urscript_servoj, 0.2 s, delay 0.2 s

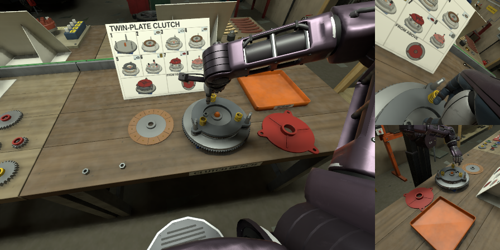R joints 126 45 -127 124 67 -75 105, 484 -178 996, 0 0 -100, 91 -42 0, 13, tips 13 21 105, 13 57 105, 5 36 63, -8 34 56, -18 33 50. Torso joints 627. Base. Head -13 52. Camera 124 -20 1341, 60 -14 -79, -23 -97 0
servoj([2.1927, 0.7828, -2.2142, 2.1578, 1.1702, -1.3062, 1.8287])
rq_move(213)
set_thumb([0.013, 0.021, 0.105])
set_index([0.013, 0.057, 0.105])
set_middle([0.005, 0.036, 0.063])
set_ring([-0.008, 0.034, 0.056])
set_little([-0.018, 0.033, 0.050])
set_torso([0.627])
set_base([0.000, 0.000, 0.0000])
set_head([-0.2311, 0.9072])

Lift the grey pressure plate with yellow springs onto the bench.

servoj([2.1553, 0.6859, -2.3173, 2.1449, 1.1291, -1.2988, 2.0653])
set_index([0.013, 0.057, 0.106])
set_middle([0.005, 0.036, 0.062])
set_ring([-0.008, 0.033, 0.056])
set_little([-0.017, 0.033, 0.050])
set_torso([0.629])
set_base([0.000, 0.000, -0.0002])
